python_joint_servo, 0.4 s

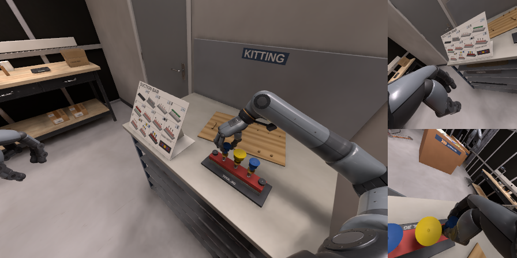R joints 17 71 -4 117 106 -82 -44, 481 -272 993, 0 0 -100, 17 98 0, 21, tips 17 27 123, 25 63 125, 6 66 125, -14 43 56. L joints 75 126 -59 142 105 -51 24, 450 301 1129, 0 0 -100, -96 29 0, 32, tips 17 -22 124, 26 -71 124, 6 -71 124, -13 -40 67. Torso joints 645. Base. Head -17 38. Camera 132 -25 1412, 75 -23 -62, -29 -96 0
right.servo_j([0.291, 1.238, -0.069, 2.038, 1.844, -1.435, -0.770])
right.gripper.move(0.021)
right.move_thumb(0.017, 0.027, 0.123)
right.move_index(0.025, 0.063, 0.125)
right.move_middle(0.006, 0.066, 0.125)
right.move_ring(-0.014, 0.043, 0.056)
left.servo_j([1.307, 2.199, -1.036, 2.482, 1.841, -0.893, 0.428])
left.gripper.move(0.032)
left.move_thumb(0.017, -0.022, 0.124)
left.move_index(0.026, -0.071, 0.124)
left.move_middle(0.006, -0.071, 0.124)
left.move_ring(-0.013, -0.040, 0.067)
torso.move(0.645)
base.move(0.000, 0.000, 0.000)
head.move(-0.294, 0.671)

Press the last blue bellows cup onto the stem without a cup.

right.servo_j([0.279, 1.218, -0.096, 2.022, 1.819, -1.419, -0.793])
right.gripper.move(0.006)
right.move_thumb(0.023, 0.067, 0.105)
right.move_index(0.023, 0.042, 0.116)
right.move_middle(0.006, 0.045, 0.115)
right.move_ring(-0.013, 0.043, 0.056)
left.servo_j([1.303, 2.186, -1.035, 2.476, 1.833, -0.897, 0.434])
left.move_ring(-0.013, -0.040, 0.066)
